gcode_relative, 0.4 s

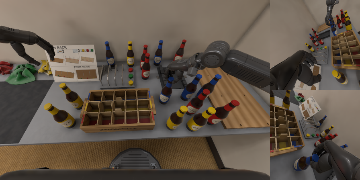R 453 -189 1009, 0 -1 -100, 71 70 -1, 19, tips 15 31 124, 21 65 125, 4 65 125, -12 60 122, -28 62 109. L 443 380 1144, 5 -7 -100, -57 82 -9, 40, tips 15 -19 125, 21 -74 125, 4 -74 126, -13 -75 122, -28 -76 110. Base. Head 0 52. Camera 75 1 1416, 61 0 -79, 0 -100 0

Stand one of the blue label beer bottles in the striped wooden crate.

T1 G91 G1 X-0.6 Y-1.2 Z50.2 A0.0 B0.0 C0.0 S3.4
T1 M100 (thumb) 0.0 -2.5 1.9
T2 G91 G1 X0.3 Y-0.1 Z-0.1 A0.0 B0.0 C0.0 S40.2
